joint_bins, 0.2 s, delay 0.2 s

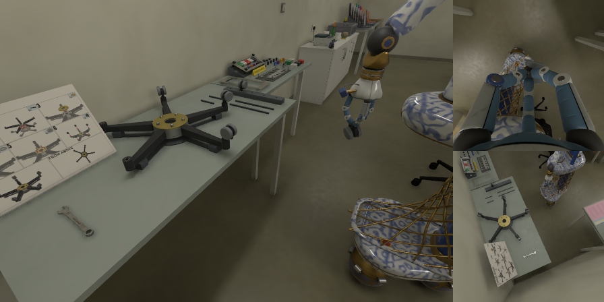R joints -63 29 -23 116 18 38 96, 355 287 930, 0 0 -100, 39 -92 0, 5, tips 0 -11 146, 12 6 146, -6 4 144. Torso joints 576. Base. Camera 303 1103 1296, 50 -66 -56, -81 -58 -3

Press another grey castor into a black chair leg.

128 129 128 128 128 128 128 0 128 128 128 128 128 128 128 128 128 128 128 128 128
